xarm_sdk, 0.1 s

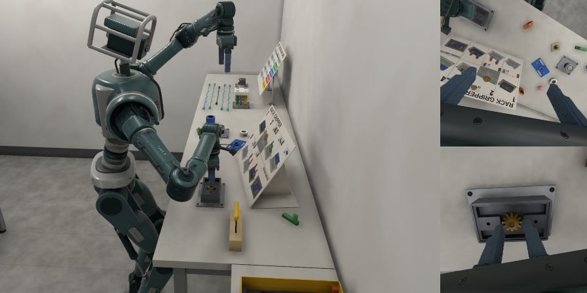R 328 -218 74, 0 -1 -100, -6 -100 1, 30. L 417 4 469, 0 0 -100, 0 100 0, 110. Base. Camera 107 -1448 851, 18 87 -45, 98 -19 2
right.set_servo_cartesian([327.6, -218.0, 73.8, 179.6, -0.3, -3.6])
right.set_gripper_position(230)
left.set_servo_cartesian([416.8, 4.2, 468.5, -180.0, 0.0, -179.9])
left.set_gripper_position(850)
base.move(0.0, 0.0, 0.0)

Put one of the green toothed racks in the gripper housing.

right.set_servo_cartesian([335.3, -234.7, 88.9, 179.5, -0.3, -19.6])
right.set_gripper_position(261)
left.set_servo_cartesian([416.7, 4.1, 468.6, -180.0, 0.0, -179.9])
base.move(0.0, 0.1, 0.0)
